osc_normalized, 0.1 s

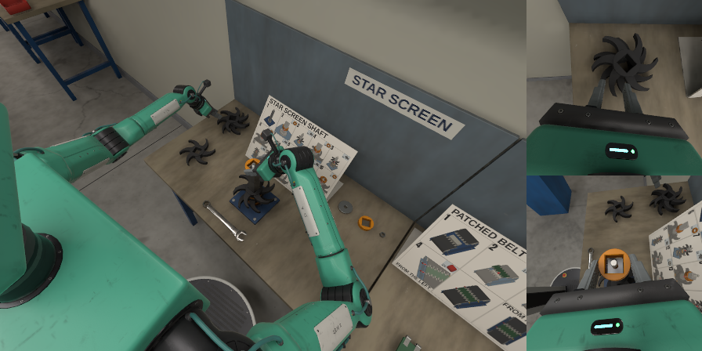R 546 45 259, 2 70 -71, 100 -2 1, 56. L 788 442 87, 54 -23 -81, -38 -93 1, 34. Base. Camera 147 -255 956, 46 30 -83, 57 -82 2

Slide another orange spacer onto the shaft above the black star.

[-0.002, 0.002, -0.018, 0.000, 0.000, 0.000, 0.28, 0.000, 0.000, 0.000, 0.000, 0.000, 0.000, 0.38, 0.000, 0.000, 0.000]
